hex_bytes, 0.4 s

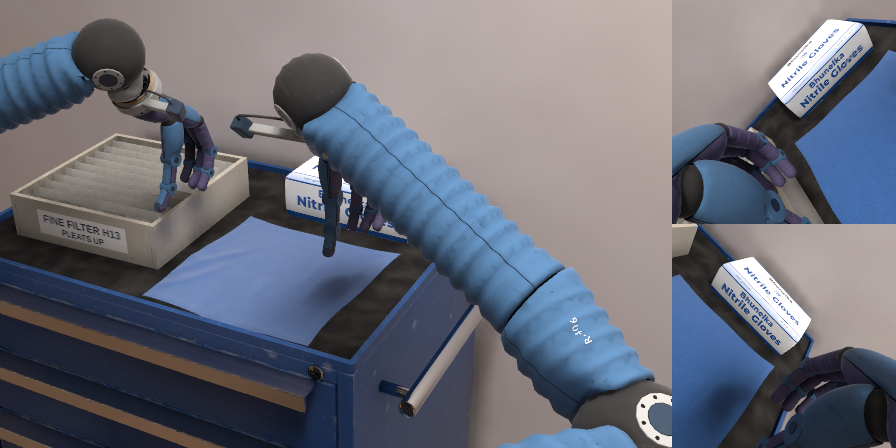R 2 563 1045, -2 100 -4, 49 5 87, 62, tips 15 3 144, 23 79 142, 6 82 142, -10 85 137. L -224 562 1174, -3 100 -4, -49 -5 -87, 67, tips 15 0 143, 23 -81 142, 6 -83 142, -10 -85 137. Camera 1639, -1 47 88, 100 1 0

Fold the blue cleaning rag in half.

80180180080080080065180073E7CD80D88A80D8008498008008008007FF8047FD8008008006578018907DF80079280D8007D280A800800800
